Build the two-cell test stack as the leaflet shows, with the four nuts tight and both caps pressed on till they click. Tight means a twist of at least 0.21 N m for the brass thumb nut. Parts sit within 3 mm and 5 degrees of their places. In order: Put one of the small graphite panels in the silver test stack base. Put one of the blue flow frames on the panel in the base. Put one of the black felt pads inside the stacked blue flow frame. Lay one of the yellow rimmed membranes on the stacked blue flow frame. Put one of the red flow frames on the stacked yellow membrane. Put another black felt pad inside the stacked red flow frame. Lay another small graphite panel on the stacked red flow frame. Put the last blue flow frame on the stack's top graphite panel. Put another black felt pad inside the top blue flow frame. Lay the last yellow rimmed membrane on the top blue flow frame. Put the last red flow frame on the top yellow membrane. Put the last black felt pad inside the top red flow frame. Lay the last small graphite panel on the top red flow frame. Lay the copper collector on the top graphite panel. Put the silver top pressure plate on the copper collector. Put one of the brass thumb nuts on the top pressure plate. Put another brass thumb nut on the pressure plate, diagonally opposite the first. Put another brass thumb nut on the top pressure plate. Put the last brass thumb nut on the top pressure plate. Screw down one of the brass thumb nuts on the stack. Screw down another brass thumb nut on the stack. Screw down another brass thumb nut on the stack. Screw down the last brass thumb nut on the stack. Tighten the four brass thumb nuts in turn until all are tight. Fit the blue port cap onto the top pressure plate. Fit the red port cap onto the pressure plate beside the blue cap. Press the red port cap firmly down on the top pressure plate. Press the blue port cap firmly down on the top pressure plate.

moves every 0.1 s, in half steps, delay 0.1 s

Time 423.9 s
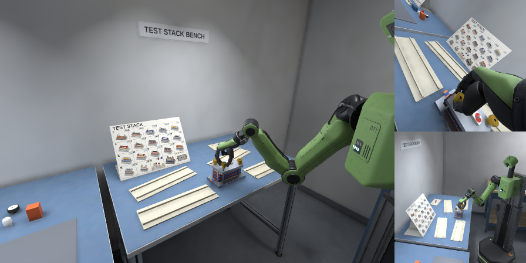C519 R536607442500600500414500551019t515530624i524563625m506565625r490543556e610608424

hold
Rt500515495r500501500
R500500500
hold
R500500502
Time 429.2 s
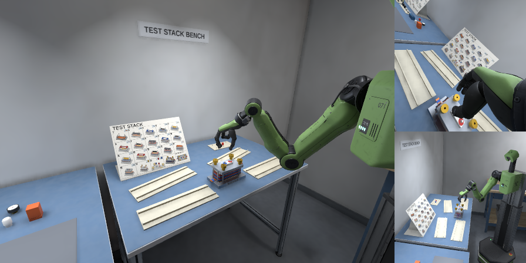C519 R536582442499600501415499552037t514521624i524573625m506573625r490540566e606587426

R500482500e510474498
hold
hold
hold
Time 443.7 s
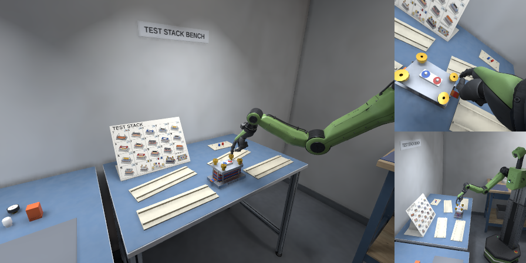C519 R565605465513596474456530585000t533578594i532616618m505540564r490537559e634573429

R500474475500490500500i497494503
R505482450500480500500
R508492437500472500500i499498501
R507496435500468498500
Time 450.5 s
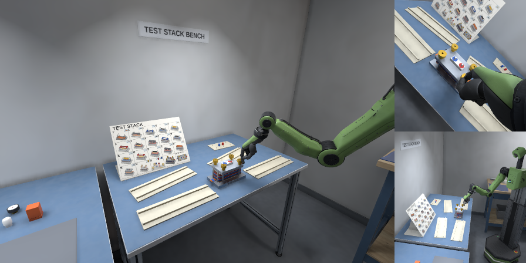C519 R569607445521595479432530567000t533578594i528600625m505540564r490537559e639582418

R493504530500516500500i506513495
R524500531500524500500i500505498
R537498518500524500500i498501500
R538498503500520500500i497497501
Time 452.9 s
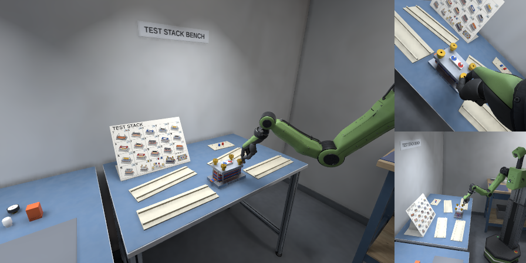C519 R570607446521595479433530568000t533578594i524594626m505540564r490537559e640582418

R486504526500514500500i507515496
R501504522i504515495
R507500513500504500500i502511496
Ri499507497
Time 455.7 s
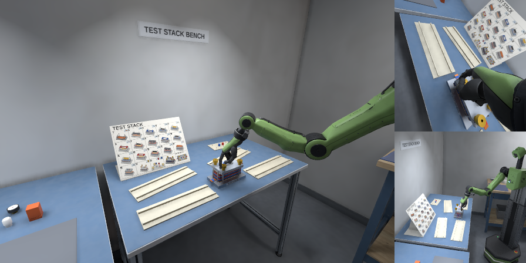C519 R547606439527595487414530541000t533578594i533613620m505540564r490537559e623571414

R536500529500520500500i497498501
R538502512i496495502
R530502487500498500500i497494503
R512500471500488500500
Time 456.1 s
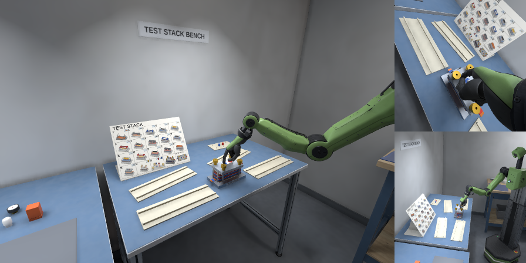C519 R554606442526595485417530547000t533578594i528611621m505540564r490537559e627575415

R491500463500480500500i500499501
R475500465500476500500
R463500472500478500500i506502499
R458500487i504504499
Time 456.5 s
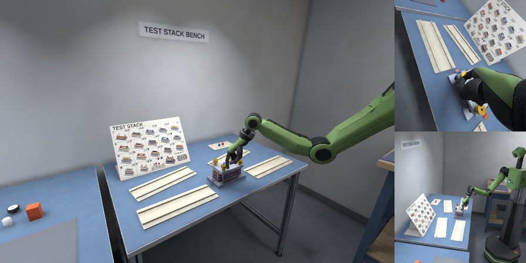C519 R551606436528595489411530535000t533578594i527603624m505540564r490537559e625574412

R468500512500502500500i504504498
R490500529500512500500i502504498
R511498538500520500500i500502499
R524498533500522500500i498503499
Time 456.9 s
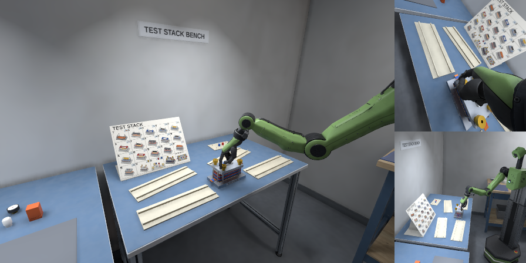C519 R547606440527595487414530541000t533578594i534612620m505540564r490537559e623571414

R535500525500520500500i496498501
R537502508i496496502
R528502487500498500500i496495502
R512500471500488500500i498497501
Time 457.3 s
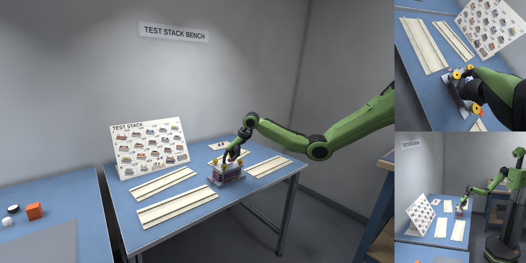C519 R554607442526596485417530547000t533578594i528612620m505540564r490537559e627575415

R493500463500480498500i500497501
R475500465500476498500i502498501
R462500470500478500500i505502500
R457502485i505507498
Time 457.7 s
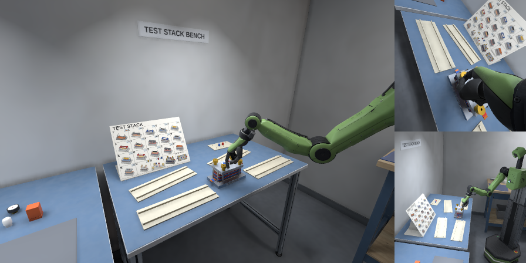C519 R551606436528595489412530536000t533578594i525601624m505540564r490537559e625574412

R467502510500500500500i505509497
R488500529500512500500i504505498
R511498538500520500500i502502499
R524498533500522500500
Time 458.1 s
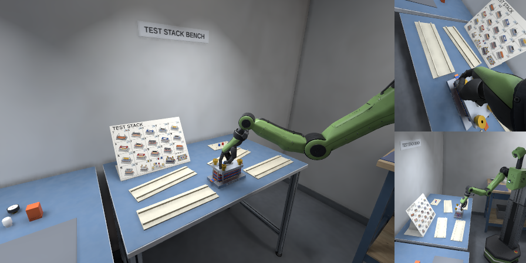C519 R547607440527595487414530541000t533578594i534613620m505540564r490537559e623571414

R532500523500520500500i497497502
R535502508i496496502
R528502487500498500500i497495502
R512500471500488500500i497495502
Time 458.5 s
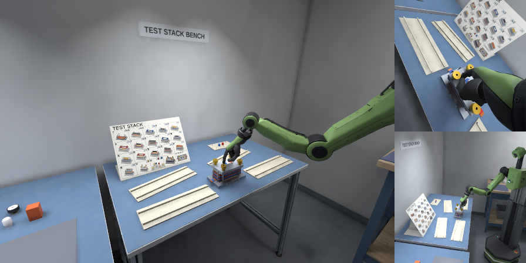C519 R554607442526595485417530548000t533578594i528612620m505540564r490537559e627575415

R493498463500480500500i499495502
R475500463500476500500i501496502
R461500466500478500500i507499500
R459500483i507502499
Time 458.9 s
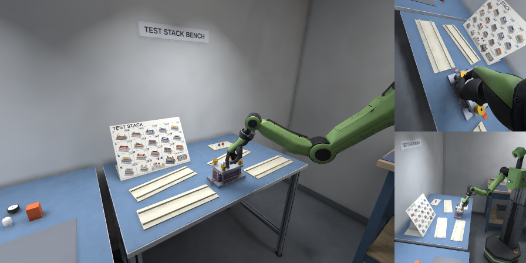C519 R551606436528595489412530536000t533578594i524600625m505540564r490537559e625574412

R467502510500500500500i504504499
R488502527500512500500i502506498
R511498538500520500500i500504499
R525498537500522500500i498504499
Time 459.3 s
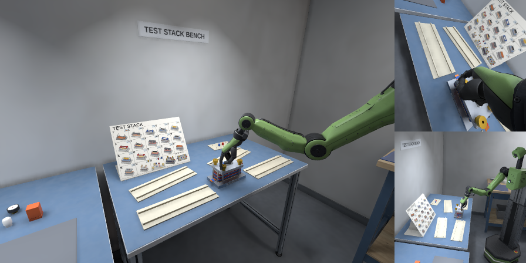C519 R547607439527595487414530541000t533578594i534611621m505540564r490537559e623571414

R534500529500520500500i495500500
R537502510
R530500489500498500500i496494502
R512498471500488500500i499497501
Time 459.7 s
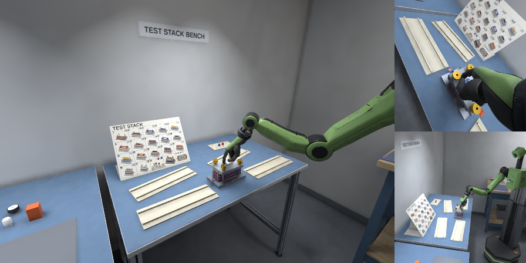C519 R554607442526595485417530547000t533578594i528611621m505540564r490537559e627575415

R491500463500480498500
R475502465500476500500i502499501
R462502470500478500500i506502500
R460502479500486500500i507507498
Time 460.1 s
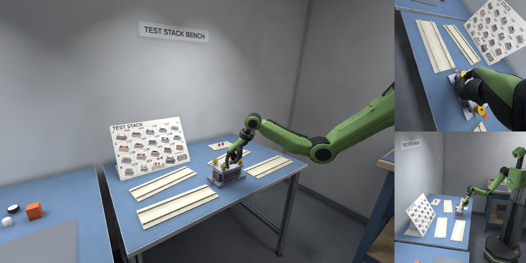C519 R551607436528595489411530535000t533578594i525601624m505540564r490537559e625574412

R476500493500494500500i505509497
Ri502504498
R504498501i500502499
Ri499500500
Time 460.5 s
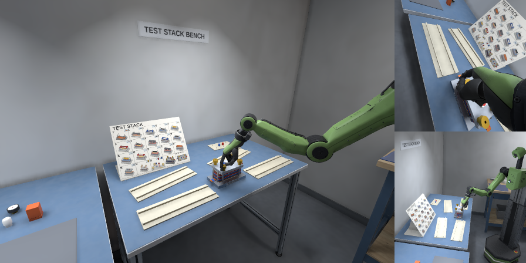C519 R548607435528595490410530533000t533578594i530610621m505540564r490537559e623573411

hold
hold
R498502499
hold
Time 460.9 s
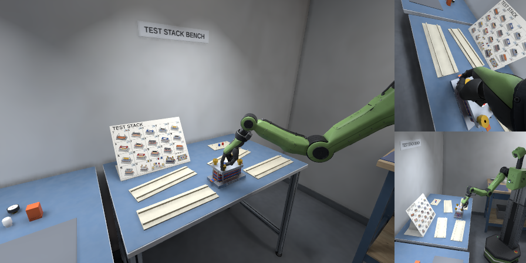C519 R548607435528595490410530533000t533578594i529610621m505540564r490537559e623573411

hold
R495498514500506500500
R492498529500512500500
R503500538500518500500
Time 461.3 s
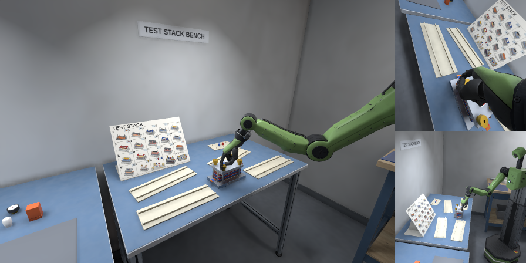C519 R547607437528595488412530537000t533578594i530610621m505540564r490537559e622572413

R517500539500522500500
R532500531500522500500
R539502517500516500500
R532502497500504498500i496495502
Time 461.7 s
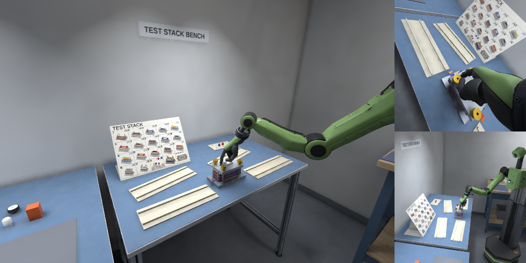C519 R552607443526595485418530549000t533578594i529611621m505540564r490537559e626574416

R517500475500492498500i499498501
R498500466500482500500
R483502465500476500500i502500500
R468500469500478500500
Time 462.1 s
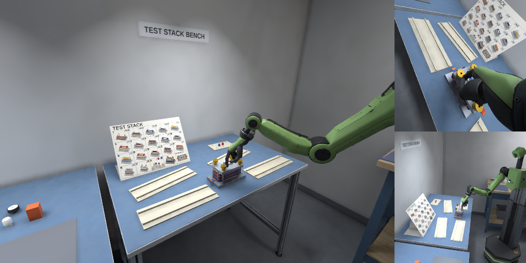C519 R554607438527595488414530540000t533578594i522604624m505540564r490537559e627576413

R458500477500484500500i508507498
R461502499500496500500i505507498
R476502522500508500500i503508497
R502500536500516500500i500502499
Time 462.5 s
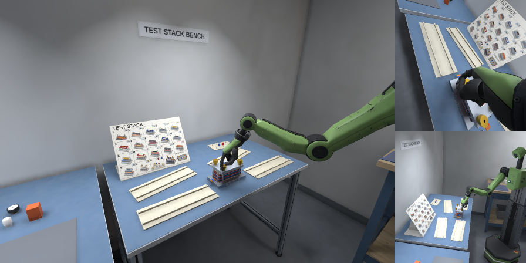C519 R547607437528595488412531537000t533578594i530609622m505540564r490537559e622571413

R521498538500522500500i499501499
R531498528500520500500
R534500515500514500500
R529502493500504500500i497495502
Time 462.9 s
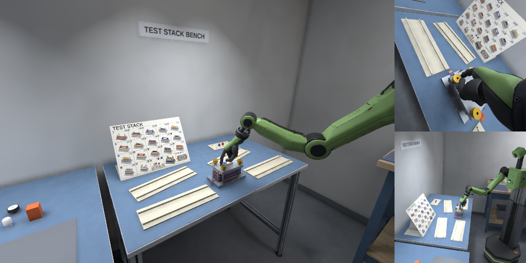C519 R552607443526595485418530548000t533578594i530612620m505540564r490537559e626573416

R517500475500492500500i498497501
R500498465500482500500i499499501
R483500463500476500500
R468502469500478500500i504501500
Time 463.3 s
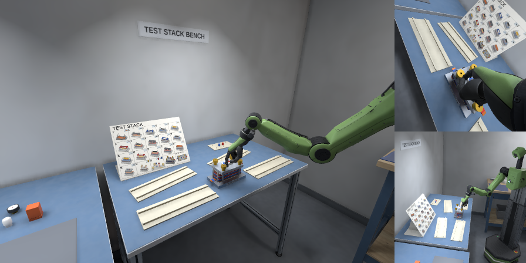C519 R554607438527595487414530540000t533578594i523603624m505540564r490537559e627576413

R458502479500484500500i505504499
R466500504500498500500i505507498
R482500529500512500500i504507498
R510502541500522500500i502504498
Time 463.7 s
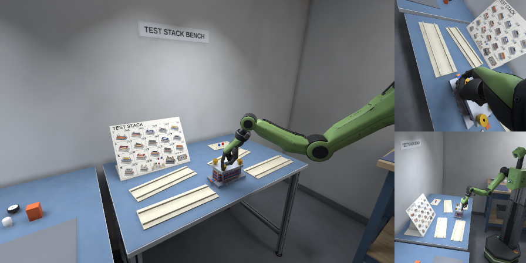C519 R547607438528595488413530538000t533578594i532606623m505540564r490537559e623572413

R527500543500526500500i499505498
R525494537500520500500i493502499
R517486529500514500500i493499501
R505474513i496496502
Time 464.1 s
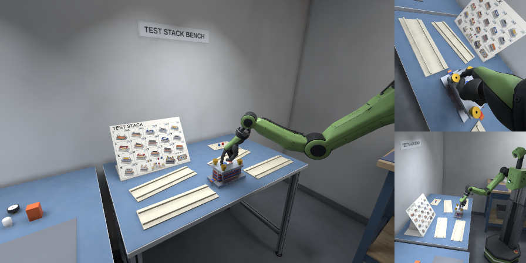C519 R551606444526595484419530550000t533578594i530614620m505540564r490537559e625572417

R495468503
R474474504500496500500
R453486509500490498500i500498501
R441496510500488500500
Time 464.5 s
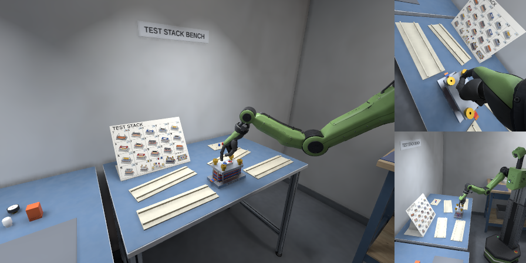C519 R546600446527595485418531548000t533578594i528610621m505540564r490537559e620566418

R444508507500490500500
R466520504
R491526504
R503524503500502502500
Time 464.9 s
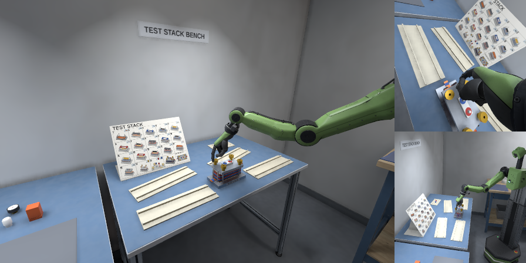C519 R538604447528595486416531544000t533578594i529610622m505540564r490537559e614559419

R503516505
R497508515500506502500
R496504528500510500500
R506500534500514500500
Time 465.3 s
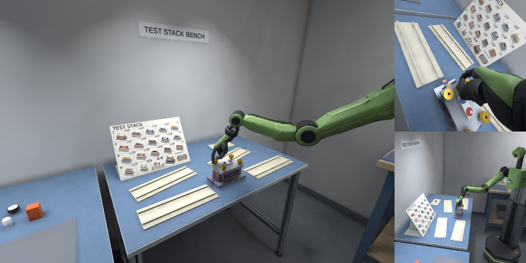C519 R538606450526595485418531548000t533578594i530610621m505540564r490537559e614558421

R523500536500518500500
R536500531500518500500
R541500517500514500500i496496502
R533502490500504500500i497495502
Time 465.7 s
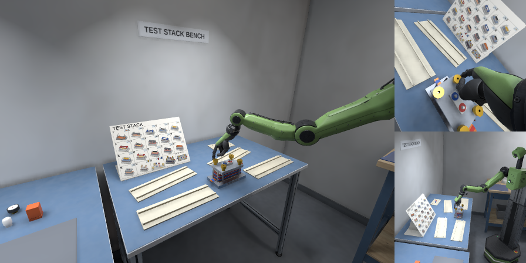C519 R543606455524595482423530557000t533578594i529612621m505540564r490537559e618562423

R514500474500494500500i499497501
R494500465500486498500i500499500
R477500464500480500500
R464502468500480500500i504502499
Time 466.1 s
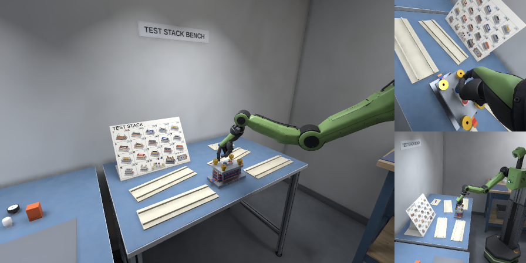C519 R545606451526595484419530551000t533578594i522603623m505540564r490537559e619565420

R456502478500484500500i506505499
R459502501500494500500i506512496
R477502524500506500500i506511496
R505500538500514500500i503504498
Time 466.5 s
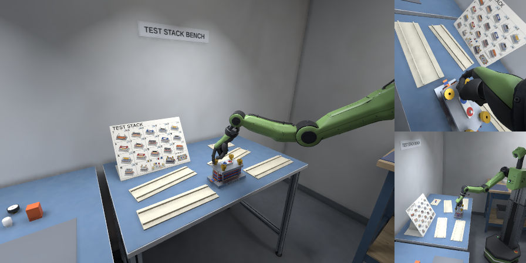C519 R537607450526595485417530547000t533578594i529610621m505540564r490537559e614559421

R525498537500520500500i500501500
R534498523500518500500i497498501
R537500508500514500500i497497502
R526502490500504500500i497495502
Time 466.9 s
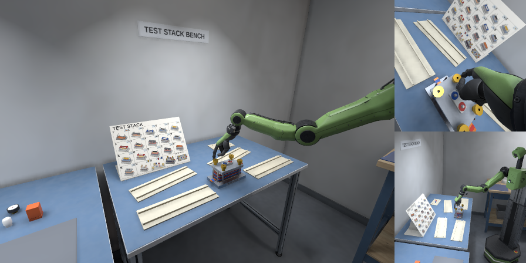C519 R543606455524595482424530557000t533578594i530613620m505540564r490537559e618562423

R513500476500492500500i498495502
R494500466500484500500i499498501
R479500462500480500500
R465500467500480498500i504500500
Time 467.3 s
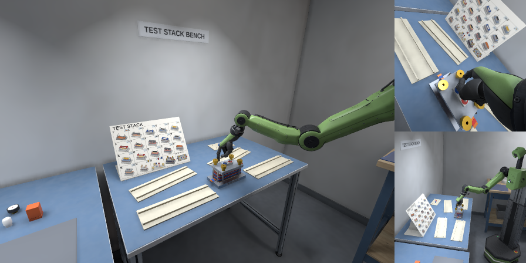C519 R545606451525595484420530551000t533578594i520606623m505540564r490537559e619565420

R454502472500482498500i507503499
R461502483500490500500i507508497
R478502495i506510497
Ri503504498
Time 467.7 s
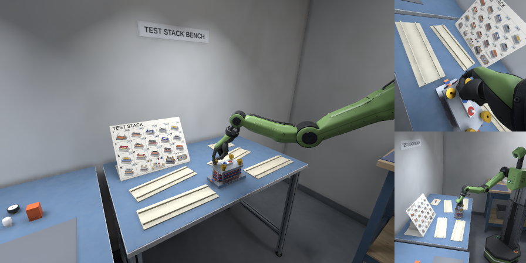C519 R538607447527595486416531545000t533578594i529608622m505540564r490537559e615560419

R504496501i500502499
hold
hold
R493504514500504500500
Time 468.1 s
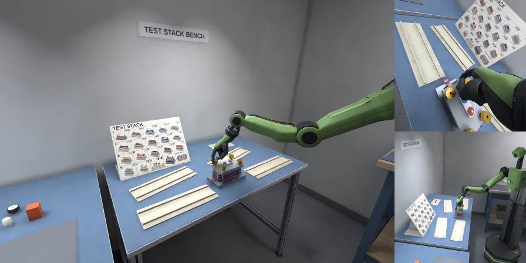C519 R539606447527595486416530545000t533578594i529610621m505540564r490537559e615561419

R495504530500510500500
R507500537500516502500
R522500534500518502500i499499501
R535500527500518500500i497498501
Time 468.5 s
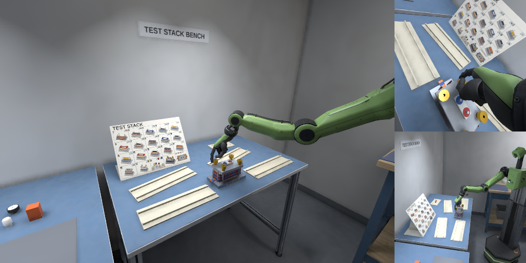C519 R539607453524596484420529553000t533578594i532614619m505540564r490537559e615559422

R540500513500514498500i496496502
R531500493500504500500i497495502
R512500474500494500500i499497502
R494500465500484498500i500499501
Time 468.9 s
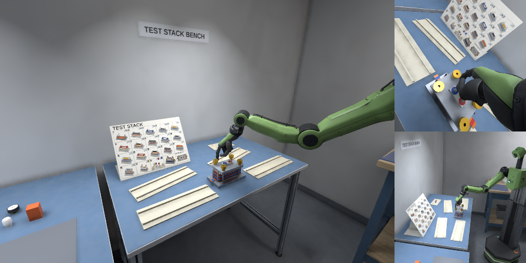C519 R545607453524596483422530556000t533578594i527610621m505540564r490537559e620565422

R477500464500480500500
R464502468500480500500i506501499
R455502476500484500500i508502499
R459500499500494500500i506512496
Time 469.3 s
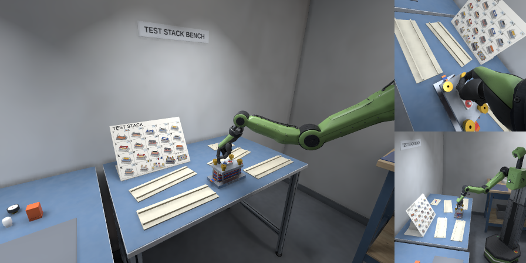C519 R541607448526595486417530546000t533578594i527601624m505540564r490537559e616562419

R477502524500506500500i505511496
R505500538500514500500i501504498
R525498537500518502500
R535498525500518502500i497498501
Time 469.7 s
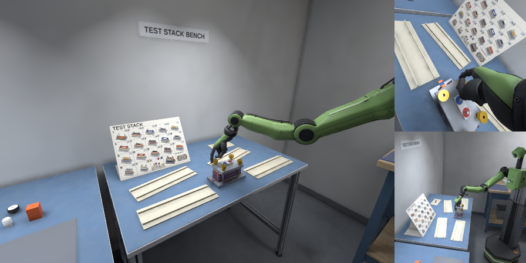C519 R539607454525595483420530553000t533578594i533614619m505540564r490537559e615559422

R537500508500514500500i496497502
R528500489500504498500i496496502
R512500474500492500500i498497501
R494500466500484500500i500498501
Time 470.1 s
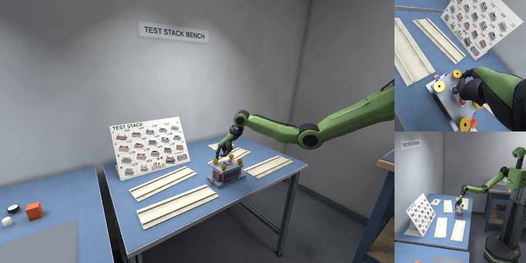C519 R545607453524596483422530556000t533578594i526611621m505540564r490537559e620565422

R477500464500480500500
R464500468500480500500
R453502476500484500500i508503499
R458502498500494500500i507506498
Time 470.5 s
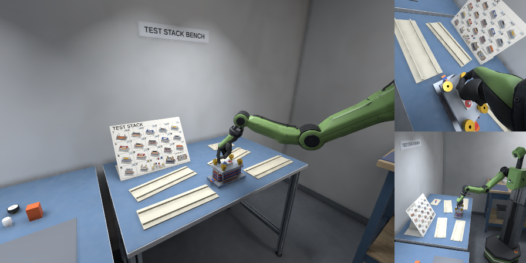C519 R541607448526596486416530546000t533578594i527600625m505540564r490537559e616562419

R476502522500506500500i504507498
R505500538500514500500i501505498
R525496537500518500500i499504499
R535498527500518500500i498502499
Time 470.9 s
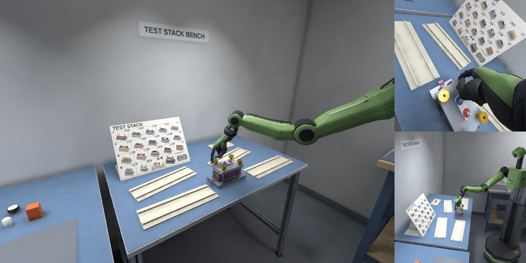C519 R539607453525595483420530552000t533578594i534614619m505540564r490537559e615559422

R538500512500514500500i496496502
R531502491500504500500i495494502
R516502474500494500500
R494500465500484500500i498498501
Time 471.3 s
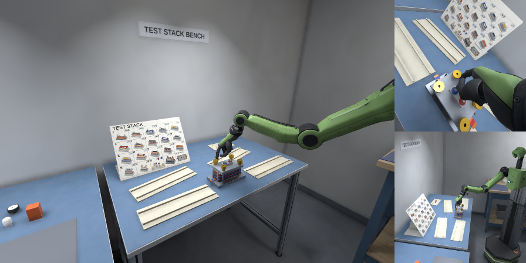C519 R545607453524596483422529556000t533578594i527610621m505540564r490537559e620565422

R477500464500480498500
R464500469500480498500i505501500
R454502478500484500500i508504499
R459502501500494502500i507506498
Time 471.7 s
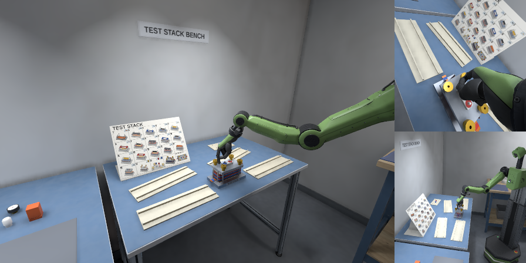C519 R541607448526595486416530546000t533578594i527601625m505540564r490537559e616562419

R479502525500506500500i504507498
R507500537500514500500i501505498
R525496537500520502500i498504498
R535498527500520500500i498502499
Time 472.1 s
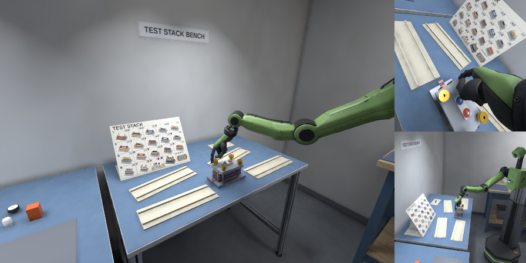C519 R539607453525596484420530553000t533578594i534614619m505540564r490537559e615559422

R538502514500514500500i496497501
R529502491500504500500i496497501
R514500474500494498500i497496502
R494498465500484498500i499499501
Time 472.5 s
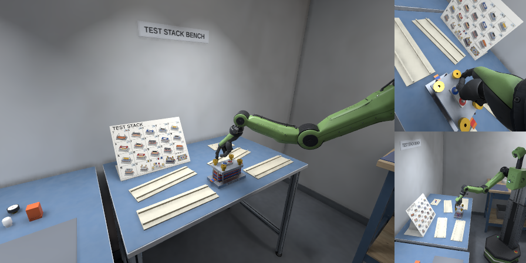C519 R545607453524595482423530556000t533578594i527612620m505540564r490537559e620565422

R477500462500480500500i502498501
R464502468500480500500i504499501
R455502474500484500500i509502500
R457504492500494500500i511507498
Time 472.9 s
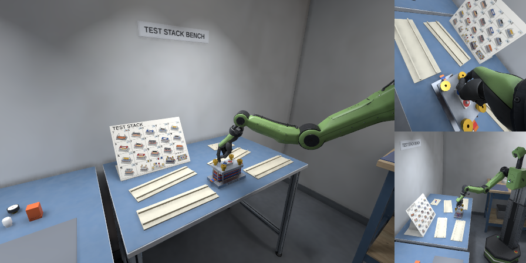C519 R542607449526595485417530548000t533578594i521595626m505540564r490537559e617562420

R471504517500504500500i509511497
R488504526500506500500i507513496
R501500520500504500500i503509497
Ri503510496
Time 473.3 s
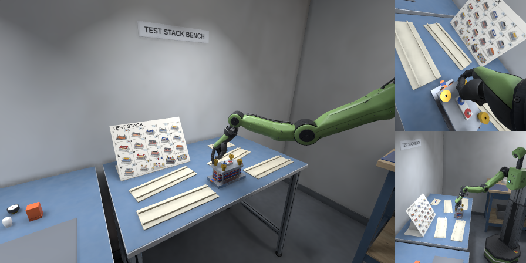C519 R538607451526595484418530549000t533578594i534607622m505540564r490537559e614559421

R503498503i501509496
Ri499507497
R504500507500502500500i498504499
R516502517500510500500i495497502
